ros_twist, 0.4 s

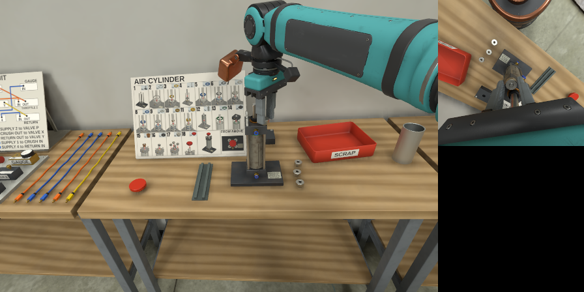R 550 119 225, 0 0 -100, -55 84 0, 28. Base. Camera -18 317 539, 83 -10 -56, -17 -98 -9

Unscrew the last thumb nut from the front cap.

twist: {linear: {x: -0.001, y: 0.009, z: 0.001}, angular: {x: -0.01, y: 0.00, z: -1.85}}
gripper: {position: 0.028}
cmd_vel: {linear: {x: 0.000, y: 0.000}, angular: {z: 0.000}}
